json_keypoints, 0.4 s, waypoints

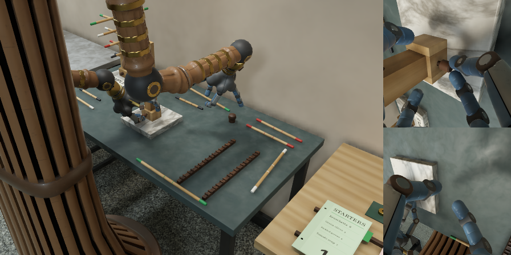R 548 -232 930, 8 49 -87, -80 -48 -35, 30, tips 0 -25 179, 146 0 158, 0 25 179, -144 0 160. L 423 26 828, 58 -9 -81, -68 -60 -42, 73, tips 0 18 179, 74 0 179, 0 -75 179, -18 0 179. Camera -573 -857 1657, 70 44 -56, 53 -84 1
{"right": {"points": [537.8, -291.2, 1033.6, 567.7, -220.1, 938.4, 528.1, -244.1, 920.9], "thumb": [0.0, -24.6, 179.1], "index": [145.6, 0.0, 157.7], "middle": [0.1, 24.6, 179.1], "ring": [-143.7, -0.2, 159.7]}, "left": {"points": [353.5, 37.6, 925.2, 391.5, -1.7, 808.7, 454.9, 54.5, 847.7], "thumb": [0.0, 17.9, 178.9], "index": [74.1, -0.1, 179.0], "middle": [0.0, -75.0, 178.7], "ring": [-17.6, 0.0, 179.0]}}

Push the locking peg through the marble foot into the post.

{"right": {"points": [538.2, -292.6, 1033.2, 567.8, -220.7, 938.5, 528.2, -245.1, 920.6], "thumb": [0.0, -24.7, 179.1], "index": [145.2, 0.0, 158.1], "middle": [0.2, 25.1, 179.1], "ring": [-146.5, -0.2, 156.9]}, "left": {"points": [362.4, 36.0, 925.6, 398.5, -3.0, 808.3, 462.7, 53.2, 846.6], "thumb": [0.0, 17.9, 179.2], "index": [74.5, -0.1, 179.0], "middle": [0.0, -75.1, 178.6], "ring": [-18.3, 0.0, 179.0]}}
